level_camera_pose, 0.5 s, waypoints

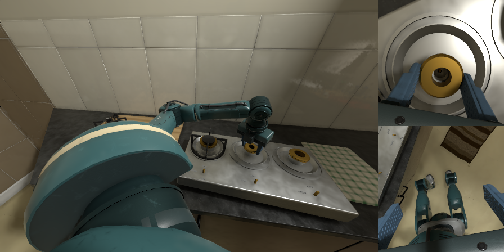R 377 13 4, 0 100 0, 50 0 -87, 110. L 264 377 391, 21 96 17, 62 0 -78, 54. Base. Head 60 34. Camera 492, 0 56 83, 100 0 0
R594503251500600500550500413110 L566594348521596517562500422054 B500500500 E500500

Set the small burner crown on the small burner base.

L566594348521596517562500422066
